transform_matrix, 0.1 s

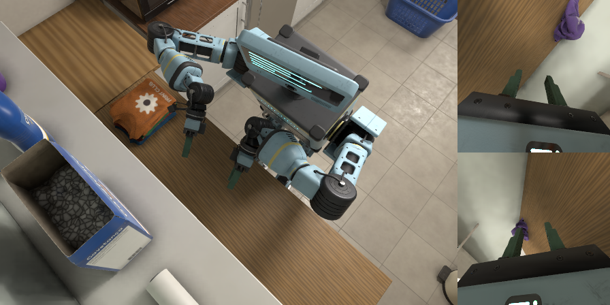R 482 -148 1134, 73 35 -58, -43 -43 -79, 44. L 449 38 1123, 75 15 -64, 53 44 72, 47. Base. Camera 701 238 2134, -29 -26 -92, -69 73 2
right matrix: 0.529 -0.426 0.734 0.482 -0.832 -0.432 0.349 -0.148 0.168 -0.795 -0.583 1.134; gripper: 0.044
left matrix: -0.389 0.535 0.750 0.449 0.887 0.437 0.148 0.038 -0.249 0.723 -0.644 1.123; gripper: 0.047
base: 0.000 0.000 0.000

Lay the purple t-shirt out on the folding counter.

right matrix: 0.601 -0.305 0.739 0.481 -0.755 -0.520 0.400 -0.135 0.262 -0.798 -0.543 1.152
left matrix: -0.455 0.494 0.741 0.475 0.828 0.542 0.147 0.064 -0.328 0.680 -0.656 1.130; gripper: 0.050
